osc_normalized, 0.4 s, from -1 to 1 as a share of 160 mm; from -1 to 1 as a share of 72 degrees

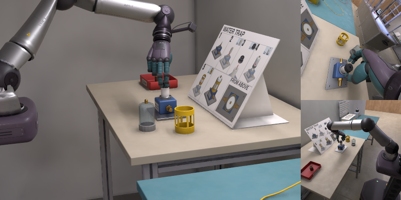R 582 2 113, 0 0 -100, -40 -92 0, 42, tips 15 18 124, 24 75 125, 6 76 125, -10 41 66, -22 40 59. Base. Camera 137 -1566 494, 23 94 -26, 97 -25 -3

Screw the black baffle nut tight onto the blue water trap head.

[-0.005, -0.003, 0.000, 0.003, 0.003, 0.417, 0.12, 0.000, 0.000, 0.000, 0.000, 0.000, 0.000, 0.000, 0.000, 0.000, 0.000, 0.000, 0.000, 0.000, 0.000, 0.000, 0.000, 0.000, 0.000]
